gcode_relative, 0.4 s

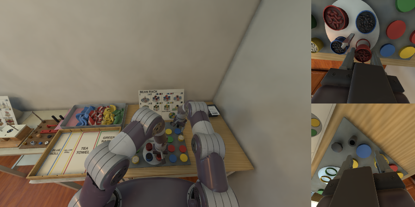R 558 -211 66, 0 0 -100, -62 -79 0, 67. L 333 -40 74, 0 0 -100, -5 -100 0, 48. Base. Camera 26 -4 866, 72 -2 -69, -3 -100 0

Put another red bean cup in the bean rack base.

T1 G91 G1 X-2.6 Y0.5 Z-17.0
T2 G91 G1 X3.2 Y-0.6 Z-8.3 A0.0 B0.0 C0.0 S38.4
